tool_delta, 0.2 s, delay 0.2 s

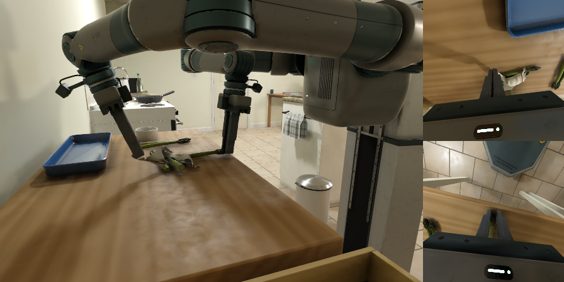R 46 213 751, -13 99 -4, 38 1 -92, 17. L -187 175 599, 33 94 10, -31 0 95, 2. Base. Camera 235, 0 24 97, 100 2 0

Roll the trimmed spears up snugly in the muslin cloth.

R513501498500500500497 L500500500500500500501
